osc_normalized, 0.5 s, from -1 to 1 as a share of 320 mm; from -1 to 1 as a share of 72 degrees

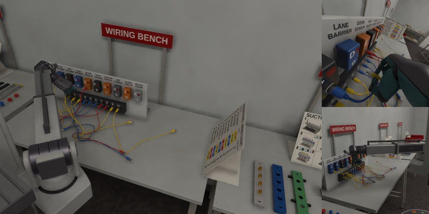R 527 542 163, 29 9 -95, 29 -96 0, 0, tips 18 36 104, 19 59 104, 7 32 70, -8 29 64, -17 30 57. Base. Camera -261 -678 1047, 68 44 -58, 58 -81 6

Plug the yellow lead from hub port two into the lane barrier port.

[0.112, 0.017, 0.016, -0.004, 0.005, 0.000, 1.00, 0.000, 0.000, 0.000, 0.000, 0.000, 0.000, 0.000, 0.000, 0.000, 0.000, 0.000, 0.000, 0.000, 0.000, 0.000, 0.000, 0.000, 0.000]
